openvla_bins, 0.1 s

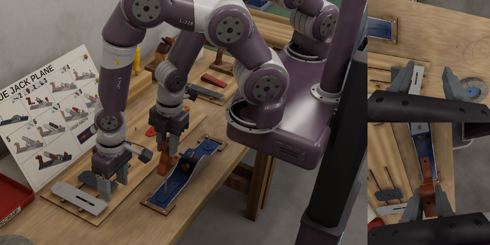R -44 69 1256, -6 81 58, 86 34 -38, 27. L -173 160 1151, -5 80 59, -50 49 -71, 58. Base. Camera 1836, 5 -80 -59

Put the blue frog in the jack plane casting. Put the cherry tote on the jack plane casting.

128 131 130 128 128 128 60 128 128 128 128 128 128 157 128 128 128
